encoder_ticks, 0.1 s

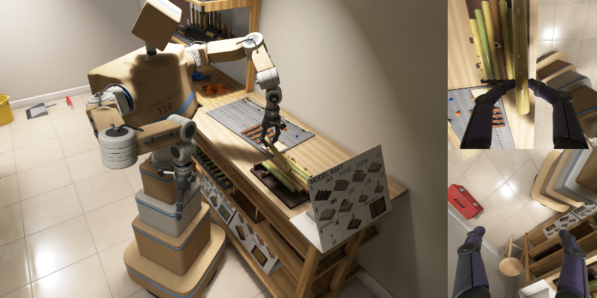R joints 101 41 -103 123 -84 5 60, 317 -277 203, -4 -4 -100, -35 94 -3, 126, tips 0 -74 146, 0 74 147. L joints 109 13 -120 80 -65 21 -142, 464 181 217, 4 -2 -100, -49 -87 0, 17, tips 0 16 145, 0 -17 146. Torso joints 588. Base. Camera 796 -883 1010, -37 71 -60, 88 47 1
3200,2515,879,3445,1097,2109,2734,126,0,-74,146,0,74,147,3286,2199,678,2955,1305,2282,427,17,0,16,145,0,-17,146,588,0,0,2048

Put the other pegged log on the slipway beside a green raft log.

3200,2516,879,3446,1097,2109,2735,126,0,-74,146,0,74,147,3243,2202,669,2959,1337,2235,435,2,0,-12,130,0,26,118,588,0,0,2048
